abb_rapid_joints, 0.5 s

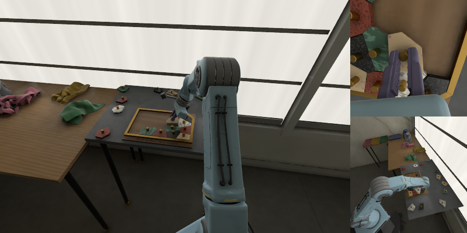R joints 27 42 5 88 12 67 47, 610 -142 893, 14 46 -88, 96 -30 0, 12. Torso joints 449. Base. Head -27 40. Camera 16 146 1446, 68 -35 -64, -45 -89 0
MoveAbsJ [27.1,41.6,5.2,88.2,12.0,67.3,47.4], vmax, fine, tool0;
g_MoveTo 11.7;
Set_torso [449.0];
Set_base [0.0,0.0,0.0];
Set_head [-26.9,40.0];

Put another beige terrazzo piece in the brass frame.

MoveAbsJ [27.5,42.2,5.3,89.1,12.7,66.0,46.7], vmax, fine, tool0;
g_MoveTo 7.4;
